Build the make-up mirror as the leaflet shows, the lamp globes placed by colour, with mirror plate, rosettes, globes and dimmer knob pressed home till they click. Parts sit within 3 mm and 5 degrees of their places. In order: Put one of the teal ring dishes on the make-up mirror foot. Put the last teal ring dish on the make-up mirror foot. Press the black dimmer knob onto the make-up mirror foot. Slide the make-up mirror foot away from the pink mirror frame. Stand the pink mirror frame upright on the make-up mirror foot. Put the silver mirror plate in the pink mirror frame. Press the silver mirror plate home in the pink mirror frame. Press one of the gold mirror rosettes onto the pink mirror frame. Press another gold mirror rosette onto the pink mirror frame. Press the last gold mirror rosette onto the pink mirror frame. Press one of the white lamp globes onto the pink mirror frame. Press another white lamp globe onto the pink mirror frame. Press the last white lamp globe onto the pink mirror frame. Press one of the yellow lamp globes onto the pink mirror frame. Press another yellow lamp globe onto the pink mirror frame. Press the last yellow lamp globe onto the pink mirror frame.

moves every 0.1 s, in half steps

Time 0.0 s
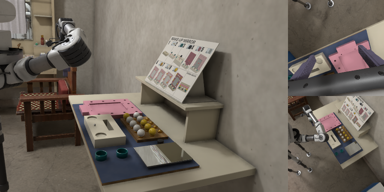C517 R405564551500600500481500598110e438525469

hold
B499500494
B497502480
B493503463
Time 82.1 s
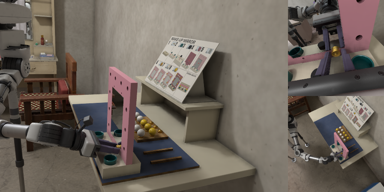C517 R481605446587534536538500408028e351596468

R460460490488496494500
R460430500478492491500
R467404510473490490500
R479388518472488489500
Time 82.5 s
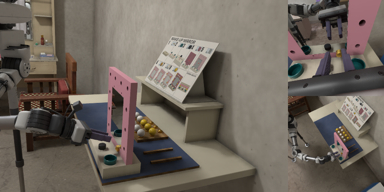C517 R473591446587534535542485410028e344592465

R488380524470486487506
R489378526470488487500
R492378529470488487500e495436484
R494380529472488489500
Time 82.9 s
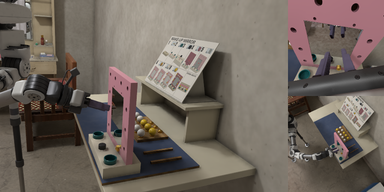C517 R471566451587534535547462420028e342580462

R498380531472488489506
R501382534470488487497
R503384540466488488500
R506390551460486490500
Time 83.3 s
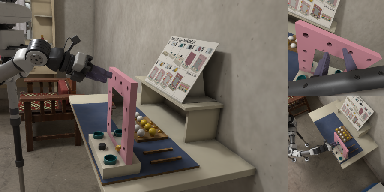C517 R471541458587535535550442436033e345566460

R511404564454484492500
R517424582446482495500
R522458596440480500500
R526494601438478507500
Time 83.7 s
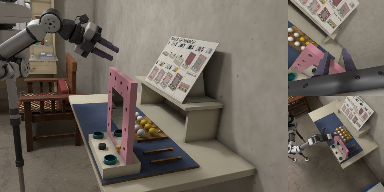C517 R474525472584544531553423464031e351549460

R530528600440478510500
R532552599445478514500
R529570596449478516500
R528582591453478518500
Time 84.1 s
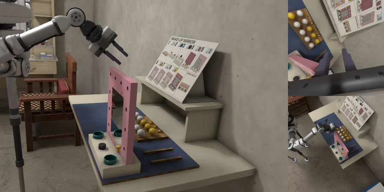C517 R481534496574564521563423512031e360538464

R529588586459480518500
R528588581460478520500
R529588578461476522500
R532590579463474520500
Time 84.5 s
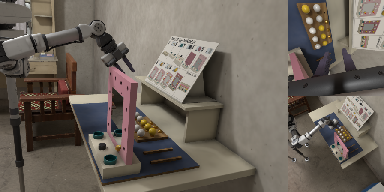C517 R487553513561579510568442544031e373531469

R534592575464474522500
R533594570464472522500
R535596564466466521500
R538600554467462522500
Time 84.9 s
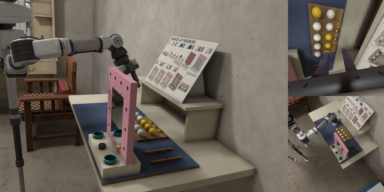C517 R495573528546589499563468571031e392530479

R546600538470460520500
R550600520472456516500
R552596506477458512500
R549586498480464510500
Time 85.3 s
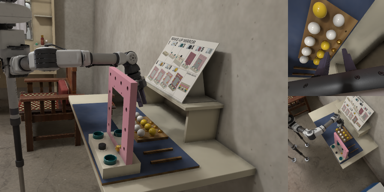C517 R505594533535593493540492591031e407538490

R540566497485472506500
R530542497492482503500
R518522497497492502500
hold
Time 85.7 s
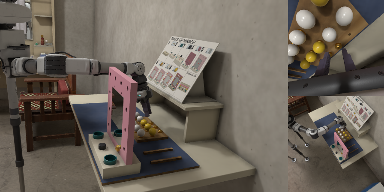C517 R511605533532594491527500596031e413543495

hold
R500498500500500497500
hold
R500500500
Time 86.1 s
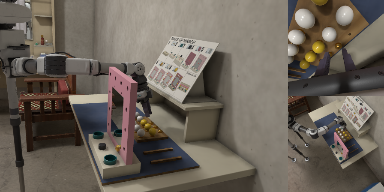C517 R512605533533594491526500596031e413543495

R508512501
R522532503
R526546505
R517546502
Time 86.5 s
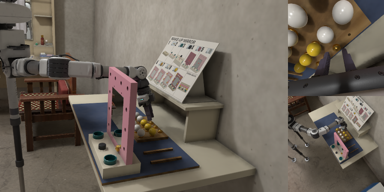C517 R515610533533594491526500596031e416547497

R507530502500500500484
R502512499
hold
hold
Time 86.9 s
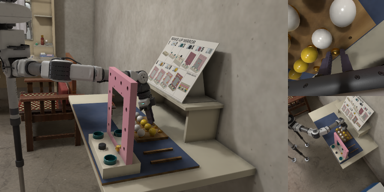C517 R516614534533594491526500596022e417549498

hold
hold
R500492500502500499493
R501474502504500495500
R501458502511502484500
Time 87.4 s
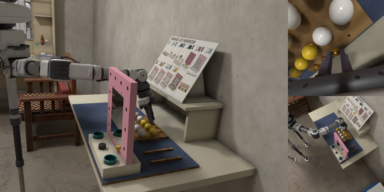C517 R516611534536593493527497596021e416548497

R500450503521506472500
R494448505532506459500
R484448505538506451500
R468448501543506450500
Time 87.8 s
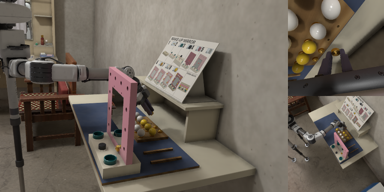C517 R514600535562578510526467591021e403548483

R453450498546508455500
R438450481551510464500
R426446461552514476500
R420442443552518486500
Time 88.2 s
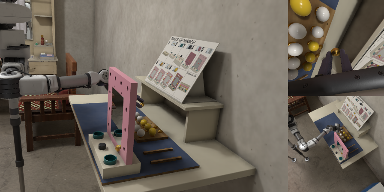C517 R500588529580554527522432570021e379560467

R418446431550520493500
R419450426547520500500e381542472
R418452424545518504500e383532481
R418452424543518508500e389522488
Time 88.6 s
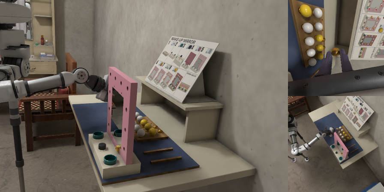C517 R482577514585543531529413540021e354568461

R418452421543518510500
R420454420544518512500
R420456417548518514500
R421462414552518516500
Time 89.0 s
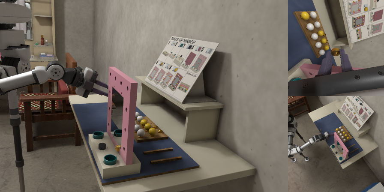C517 R465567497586539533540408505021e332572461

R424472412556520515500
R434488415559522518500
R447506420561522522500
R466528425562522523500
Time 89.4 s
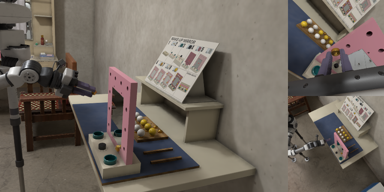C517 R452565480587535535548422460021e318578465

R486552435561524522500
R506578445560524523500
R524600455558522524500
R538610464555522524500
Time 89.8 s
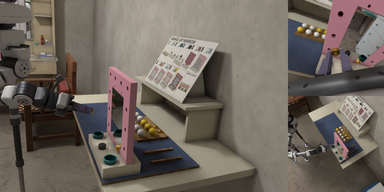C517 R454583469587534536549456424021e317586467

R547610472555522524500
R553596480551520522500
R555578486544518519500
R549554496531514514500
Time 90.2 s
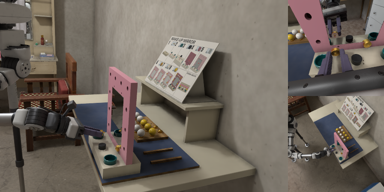C517 R465602465587534536541493409021e326592467

R540532503519510508500
R524514505509506506500
R511504502
R503500500500500500500
